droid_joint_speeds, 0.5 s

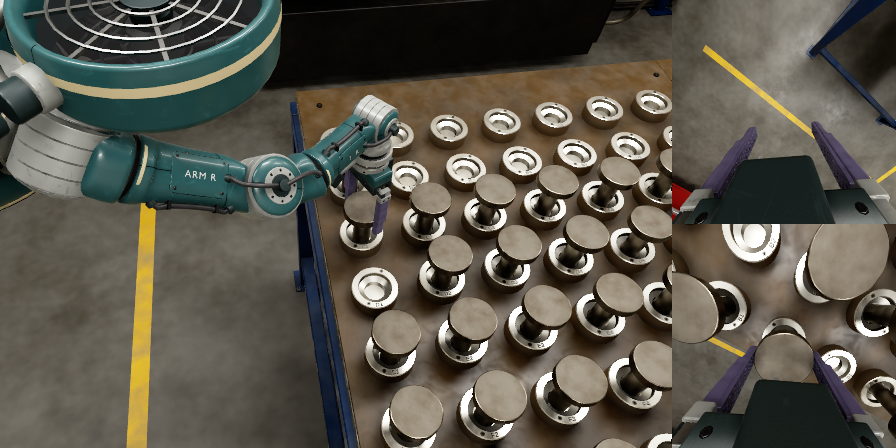R joints 45 33 -26 50 41 -89 17, 399 -347 94, -1 0 -100, -34 -94 0, 76. L joints 47 38 -46 66 55 -88 15, 396 295 107, 0 0 -100, 0 -100 0, 80. Torso joints 739. Camera -147 -652 895, 49 33 -80, 58 -81 3

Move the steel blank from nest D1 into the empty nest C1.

[-0.23, 0.16, 0.09, 0.58, 0.08, -0.24, 0.22, 0.00, 0.00, 0.00, 0.00, 0.01, 0.00, 0.00, 0.00, 0.00, 0.000]
